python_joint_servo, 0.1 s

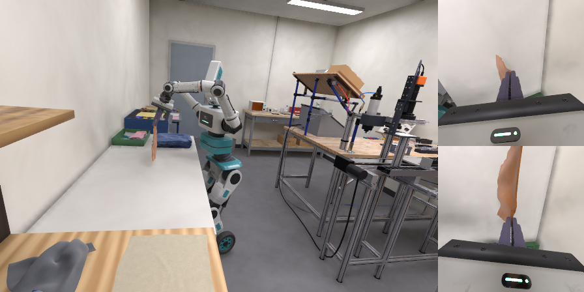R joints 144 37 -114 106 -66 80 -8, 466 -163 1136, 37 0 -93, 87 -36 34, 4. L joints 146 10 -138 77 -26 61 105, 547 44 1138, 27 -25 -93, 88 -32 34, 3. Torso joints 330. Base. Camera 953 1465 1455, -52 -80 -29, -85 52 9
right.servo_j([2.509, 0.654, -1.990, 1.852, -1.159, 1.404, -0.131])
right.gripper.move(0.004)
left.servo_j([2.552, 0.176, -2.416, 1.352, -0.461, 1.061, 1.837])
left.gripper.move(0.003)
torso.move(0.330)
base.move(0.000, 0.000, 0.000)

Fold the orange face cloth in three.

right.servo_j([2.509, 0.654, -1.990, 1.852, -1.158, 1.405, -0.133])
right.gripper.move(0.000)
left.servo_j([2.552, 0.176, -2.416, 1.353, -0.462, 1.061, 1.836])
left.gripper.move(0.000)
